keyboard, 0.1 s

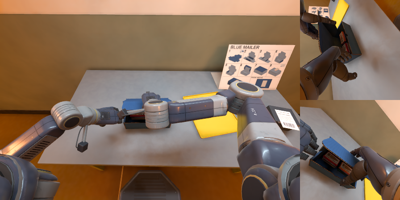R -13 475 306, -2 99 14, -12 -14 98, 96, tips 15 -12 123, 21 105 124, 4 107 125, -12 107 121, -28 105 102. L -190 530 264, -23 92 32, -95 -15 -26, 54, tips 15 -12 125, 21 -81 125, 3 -81 125, -13 -82 121, -27 -84 109. Base. Head 0 53. Camera 656, 0 80 60, 100 0 0

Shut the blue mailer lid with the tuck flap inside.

R> f4 s4 L> a12 r6 w20 k1 q3 l4 x1
